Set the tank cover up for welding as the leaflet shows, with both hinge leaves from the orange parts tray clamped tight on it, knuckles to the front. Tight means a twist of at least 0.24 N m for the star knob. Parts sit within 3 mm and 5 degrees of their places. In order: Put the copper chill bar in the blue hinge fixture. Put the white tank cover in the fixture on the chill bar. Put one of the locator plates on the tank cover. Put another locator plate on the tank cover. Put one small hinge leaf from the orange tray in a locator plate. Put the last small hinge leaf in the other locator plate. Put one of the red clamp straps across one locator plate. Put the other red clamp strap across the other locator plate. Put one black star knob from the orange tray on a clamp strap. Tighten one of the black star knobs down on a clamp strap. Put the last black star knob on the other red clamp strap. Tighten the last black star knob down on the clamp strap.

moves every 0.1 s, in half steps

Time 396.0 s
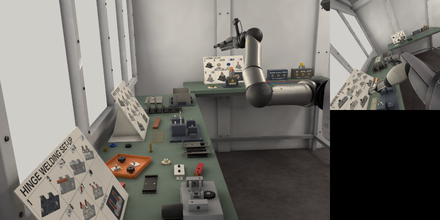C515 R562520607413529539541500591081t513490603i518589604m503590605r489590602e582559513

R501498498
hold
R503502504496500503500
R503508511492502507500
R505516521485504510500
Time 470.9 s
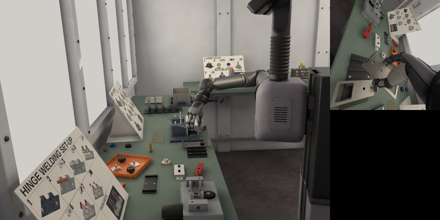C515 R530608583491600504437497423050t514509605i519571605m506571605r491536547e617564624

R492482532500538504500
R490480535502544505500
R490482535500546504500
R489484533499548506500
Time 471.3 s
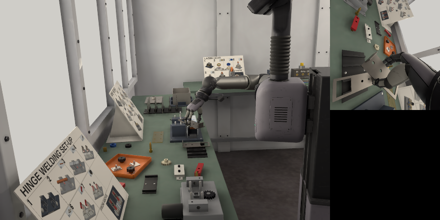C515 R529605589490599507420496440050t513509605i519571605m505571605r491536547e621569623

R490486531499548506500
R491490529499548506500
R492492527497546505500
R492496527497546505500
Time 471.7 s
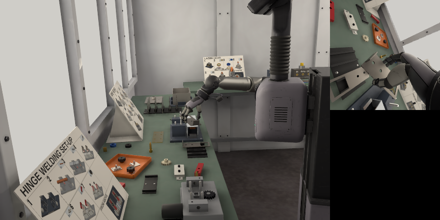C515 R527604595488599508406492466050t513509605i519571605m505571605r491536547e624572622

R490498527497546505500
R491498525497548505500
R491498525497548505500
R493498526495546504500t501534491m500483496
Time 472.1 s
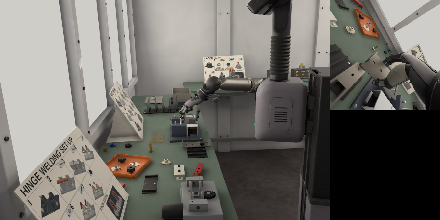C515 R526604600488599510401489494050t513509605i519571605m505571605r491536547e624573622

R493498526495546504500
R491498525495546504500
R491498525496548503500
R491496525496548503500
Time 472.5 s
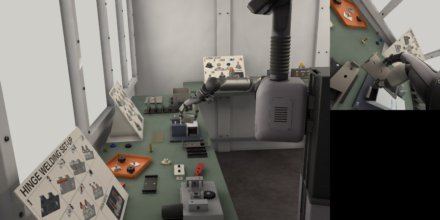C515 R525604604488599510403487519050t512509605i519571605m505571605r491536547e622570623

R491496525495548504500
R493498526495546504500
R493498526494546503500
R492498527494546503500
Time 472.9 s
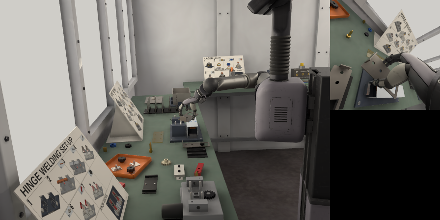C515 R523604610490599510414486549050t512509605i519571605m505571605r491536547e618564624

R491496525495548502500
R491498525495548502500
R491498525495546502500
R491498525493546501500
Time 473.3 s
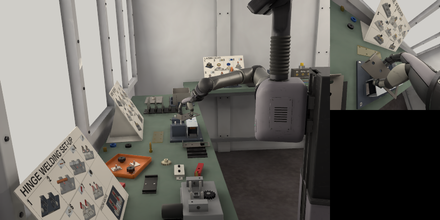C515 R522604615491599509432488572050t512509605i519571605m505571605r491536547e612557624

R490496527493546501500
R492496527494548499500
R491496529494548499500
R491494529494546499500
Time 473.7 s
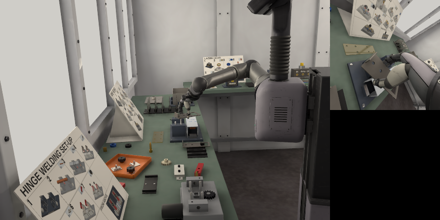C515 R520604620494600506455491589050t512509605i519571605m505571605r491536547e604550623

R489494533493546496500
R490494535493546496500
R488494539493546496500
R487498541493546496500
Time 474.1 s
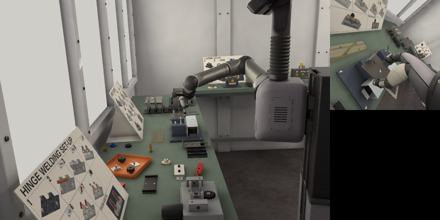C515 R518603626497600503482496598050t512509605i519571605m505571605r491536547e596545621

R488506539492544493500
R490520527496530495500
R496528512e478512499
R501522503e492512502
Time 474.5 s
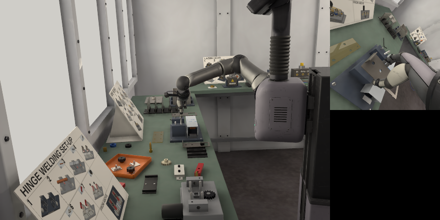C515 R517606632500600500502500600050t512509605i519571605m505571605r491536547e589544620

R503510499
R501500498500500500500
hold
hold
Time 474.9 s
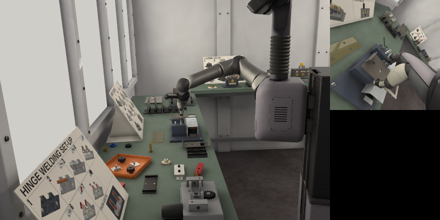C515 R517608632500600500502500600050t512509605i519571605m505571605r491536547e589545620

hold
hold
R501502498
R501508498
R503512499
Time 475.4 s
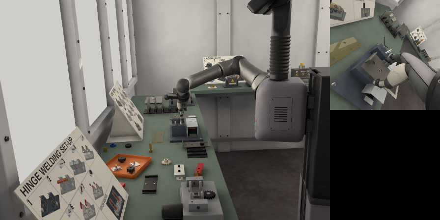C515 R517609632500600500502500600050t512509605i519571605m505571605r491536547e589545620

R501514498
R501520498499502502500
R501524498
R501526498
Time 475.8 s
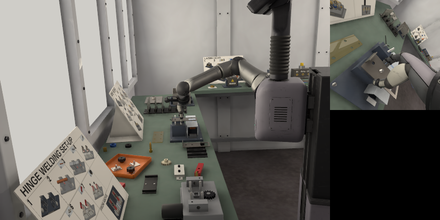C515 R517613632500600499503501600050t512509605i519571605m505571605r491536547e588546620

R502524496
R502522496
R501520498
R499518497
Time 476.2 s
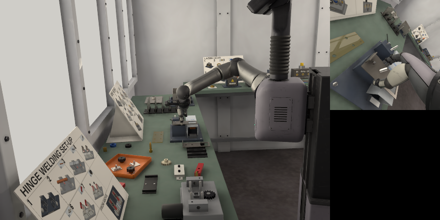C515 R517617632500600499503501600050t512509605i519571605m505571605r491536547e587547620

R501516498
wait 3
R501502498t501517498i500491500m500491499
Rt500501500i500500501m500499500
Rt500499500i500501500m500501500
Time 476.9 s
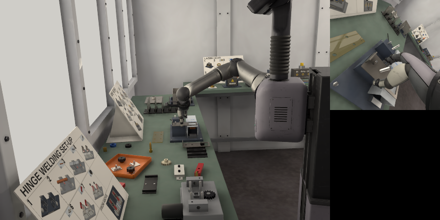C515 R517619632499600499503501600052t512508605i520572606m505572605r491536547e587547620

Rt500498500i500503500m500503500
Rt500497500i500504500m500504500
Rt500490499i500508500m500508500r500499502
Rr500498505
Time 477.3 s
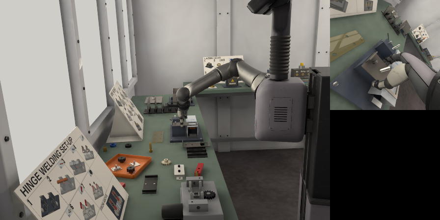C515 R517619632500600499503501600061t512503604i520577606m505577605r491536547e586547620

Rt500494500i500502499m500503500r500498506
Rt500499500r500499505
Rm500499500r500500504
R499492497t500502500
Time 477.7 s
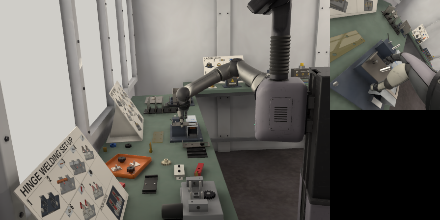C515 R517619632500600499503501600069t512498604i520579605m505580605r491534554e586547620

R501480498
R499458497
R502432496e518486501
R506418481502500501500e522482501
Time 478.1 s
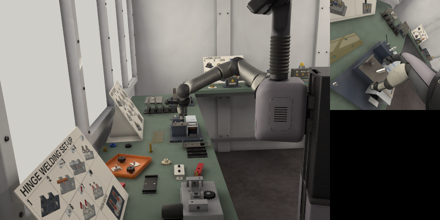C515 R517613632500600499503501600068t512499604i520579605m505580605r491534555e588546620

R514416453504500502500e525480500
R524434422504498505500t500502500i500498500m500498500
R530458398506498506500
R534482387
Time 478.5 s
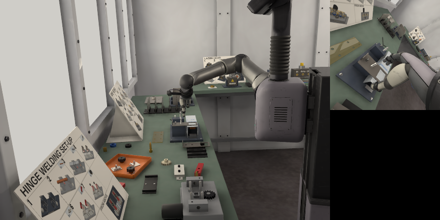C515 R519602624497600501502499600066t512500604i520578605m505579605r491534555e592542620

R534496382
R530518389497500496500
R526550405496500495500e457500488
R520578425497500494500
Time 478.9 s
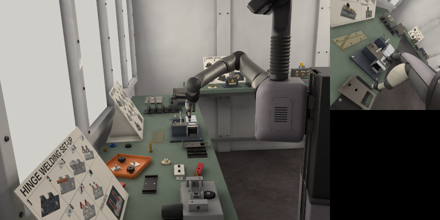C515 R525602604497600502502498600064t512501604i520578605m505578605r491534555e587539617

R515590442497500494500
R511582458
R507564474
R504540488
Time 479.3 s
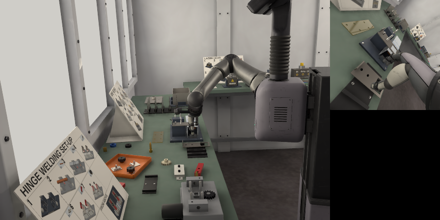C515 R528617595500600501502499600064t512501604i520578605m505578605r491534555e578542615

hold
hold
hold
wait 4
R501512498
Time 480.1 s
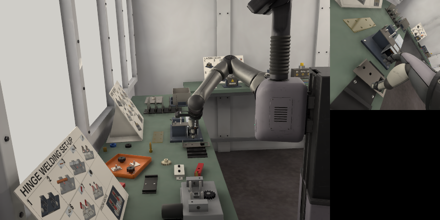C515 R528621594500600500502500600064t512501604i520578605m505578605r491534555e577543615

R501526498
R501548498e484526500
R499560497
R501558498
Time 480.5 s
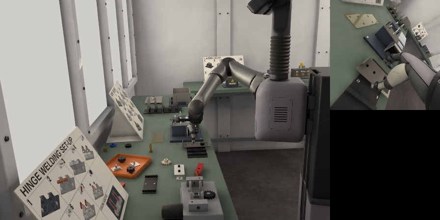C515 R528628594500600500502500600064t512501604i520578605m505578605r491534555e574546615

R501544498
R501524498
hold
hold
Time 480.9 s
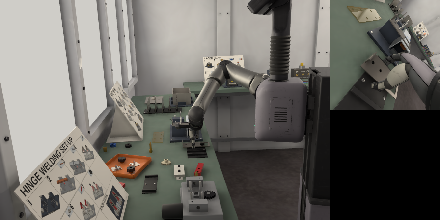C515 R528634594500600500502500600064t512501604i520578605m505578605r491534555e572549614

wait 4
Rt500510500i500490500m500492500
Rt500512500i500488500m500488500
Rt500502500i500499500m500498500
Rt501511500i500496500m500498499r500500499
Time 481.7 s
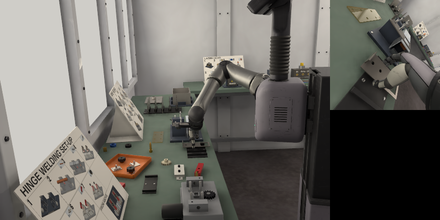C515 R528634594500600500502500600053t512506604i520571605m505572606r491534555e572549614

Rt502527496i499489499m500491498r500500498
Rt503539490i499481498m499483496
R501494498i498480498m499482496r500500498
R501486498t504538488i498477496m499479495r500500498
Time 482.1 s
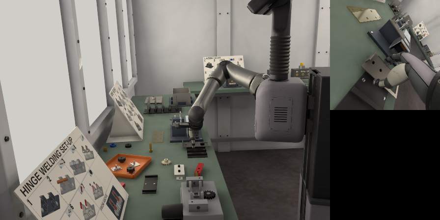C515 R528634594500600500502500600050t512510604i520572605m505572605r491534553e572549614

R500470500r500500498
R500454500r500500498
R500448500
R501456503t503536490i499479497m500482496r500500498
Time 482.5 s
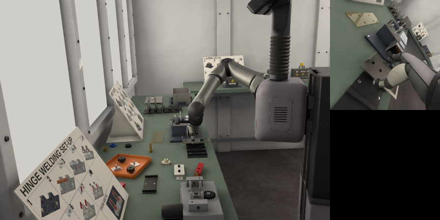C515 R528628594500600500502500600050t513509604i519571605m505571605r491534551e575546615

R500470504501500503500t502532492i499481498m500484497r500501498
Rt502530493i499483498m500485497
Rt501527494i499484498m500486497r500501498
Rt501526495i499485498m500487497
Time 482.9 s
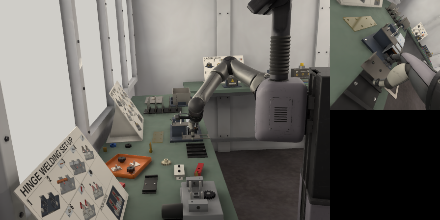C515 R528624595499600501502500600050t513509605i520571605m505572605r491535549e577544615

Rt501525496m500488498r500501498
Rt502527495m499487498
R499492502t502530493i499484498m499486497
R498480508502500501500t503533492i499483498m499485497
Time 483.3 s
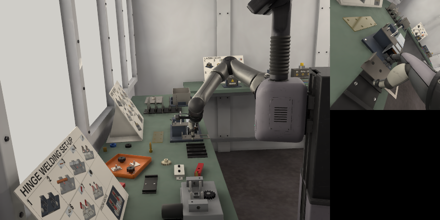C515 R528624595499600501502499600050t512508604i520571605m505571605r491536547e577544615

R498460521504500505500t504538490i498480498m500482496e530494512
R496436537508500511500t504539489i498479497e551492519
R496420554512500516500t504540488m500481495
R494410570513500518500
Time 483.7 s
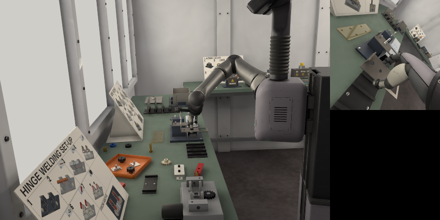C515 R527615602493600504502496600050t512508604i520570605m506571605r491536547e584543618

R490422586515500519500t504538489i499480497m499482496
R489446601517500518500t504536490i499481497m499483496
R487472613519502515500t503534491i499482497m499484496
R486488619515502510500t503532493i498483498m499485497
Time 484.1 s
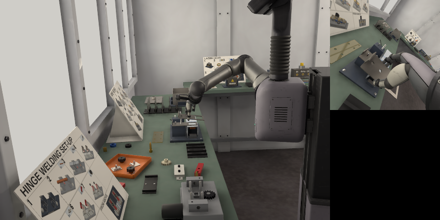C515 R524604619483598513503487599050t512508604i520570605m506571605r491536547e597544621

R482494622510502503500t503531493i498484498m499486497e535528512
R481496624503500495500t503530494i498485498e519522508
R480496626493500487500t503529494i499485498m500487497
R479494627485500481500
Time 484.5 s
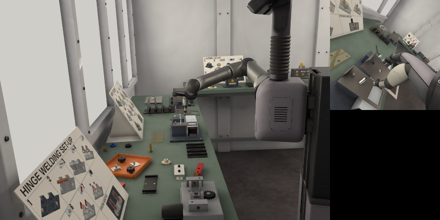C515 R521604641484598515503485599050t512508604i519571605m505571605r491536547e601548623

R479498623480500478500
R479502614476500478500t503532493i499484498m500486497
R484512585480500482500t503533492i499483498m499485497
R489522546
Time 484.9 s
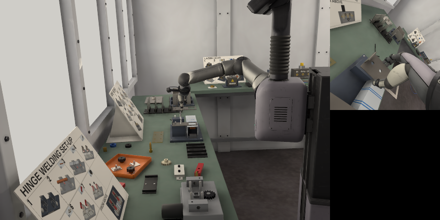C515 R519605659497600504503496600050t512508604i520571605m506571605r491536547e592546621

R494522515
Rm500485497
hold
hold
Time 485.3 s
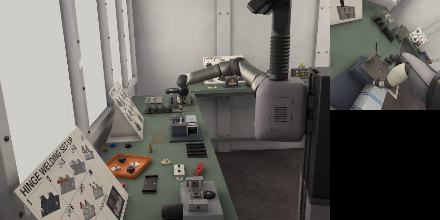C515 R518608663499600501503499600050t512508604i520571605m505571605r491536547e590547621

hold
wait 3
R501502498
R501508498499500502500
R501512498
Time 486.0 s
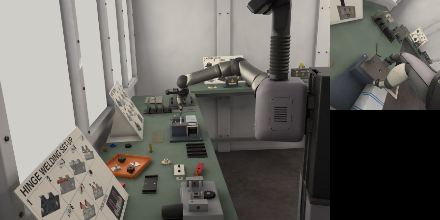C515 R518609663499600501502499600050t512508604i520571605m505571605r491536547e590547621

R501514498
R501518498
R501524498
R501524498
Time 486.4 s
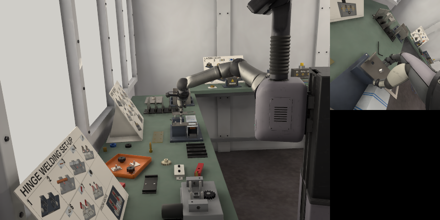C515 R518613663498600500502500600050t512508604i520571605m505571605r491536547e589548621

R501522498
R502520496
R500518496e496514503
R499516497
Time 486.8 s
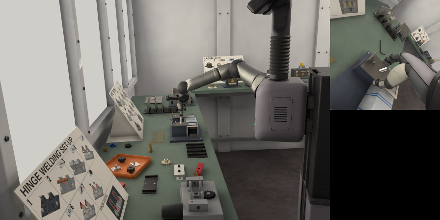C515 R518617663498600500502500600050t512508604i520571605m505571605r491536547e588549621

R501514498
R501508498
hold
hold
Rt502525496i499487499m500489498
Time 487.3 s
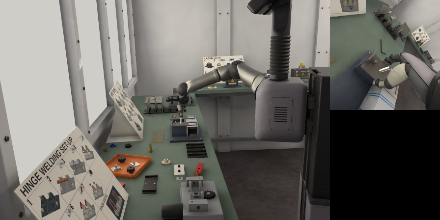C515 R518619663498600500502500600050t512508604i520571605m505571605r491536547e588550621

Rt500509500i500496500m500496500
Rt500499500i500501500m500501500
Rt500498500i500502500m500502500
Rt500497500i500503500m500503500
Rt500497500i500504500m500504500
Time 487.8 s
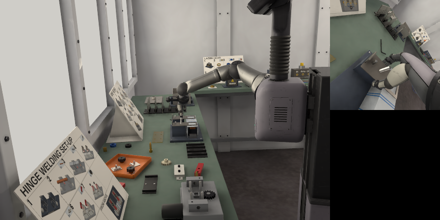C515 R518619663498600500502500600057t512505605i520574606m506574605r491536547e588550621

Rt500490499i500510500m500509500r500499504
Rt500493500i500506500m500506500r500497505
Rt500496500i500502500m500502500r500498506
Rr500499505
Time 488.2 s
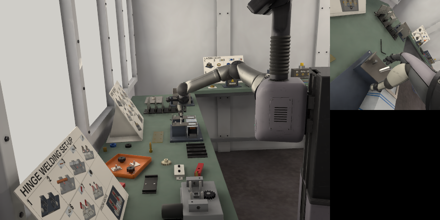C515 R518619663498600500502500600071t512497604i520580606m506580605r491534551e588551621

R501496498t501501500
R501486498r500500502
R501470498
R500446496t500501500r500500501
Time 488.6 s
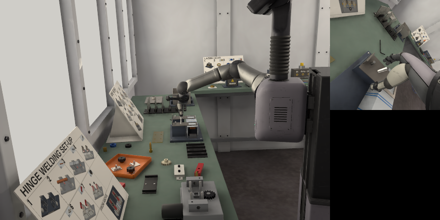C515 R518616663498600500503500600069t513498604i520580606m506579606r491534555e589550621

R498426495
R495430488502498501500
R492448485504496502500
R494472486
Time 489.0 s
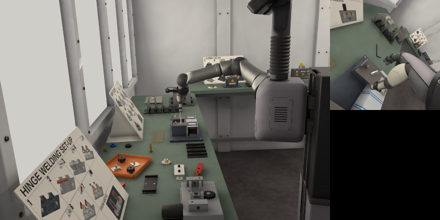C515 R517606662497600501501499600068t513499604i520580606m506579606r491534555e591546621

R498486492502498501500
hold
hold
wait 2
Rt500499500i499501500m499495499
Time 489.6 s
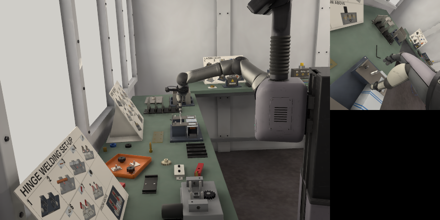C515 R517605661497600502501498600068t513499604i520580606m506579605r491534555e591546621

Rt500496500i497505500m498480493
Rt500493500i494507499m499462476
Rt500492499i494507498m500465464
Rt500494499m502479467
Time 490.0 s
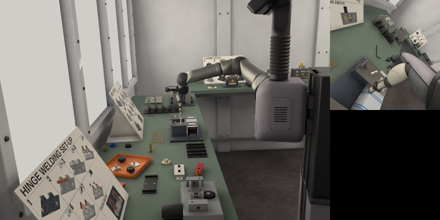C515 R517605661497600502501498600060t513491604i514587605m505540576r491534555e591546621

hold
Rm500498492
hold
R500498496t500504501i500496501m500500498
